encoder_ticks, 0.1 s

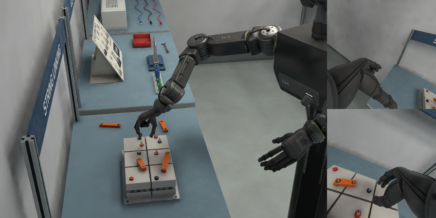R joints 64 59 -83 98 32 -57 100, 596 -313 163, 22 21 -95, 79 -60 5, 29, tips 12 18 104, 20 60 105, 6 60 105, -8 33 55, -18 33 49. L joints 61 84 -53 127 67 -46 97, 507 252 396, 31 -71 -64, -89 -44 6, 81, tips 13 10 103, 18 -89 104, 3 -89 105, -11 -90 102, -24 -88 86. Torso joints 875. Base. Camera 1248 937 1112, -44 -74 -51, -86 52 -2
2779,2720,1101,3158,2415,1395,3184,29,12,18,104,20,60,105,6,60,105,-8,33,55,-18,33,49,2738,3002,1450,3494,2812,1522,3151,81,13,10,103,18,-89,104,3,-89,105,-11,-90,102,-24,-88,86,875,0,0,2048

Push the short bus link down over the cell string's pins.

2754,2775,1118,3226,2386,1296,3304,29,13,18,104,20,60,105,6,60,105,-8,33,55,-17,33,50,2738,3002,1450,3495,2812,1521,3152,81,13,10,103,18,-89,104,3,-89,105,-11,-90,102,-24,-88,86,875,0,0,2048
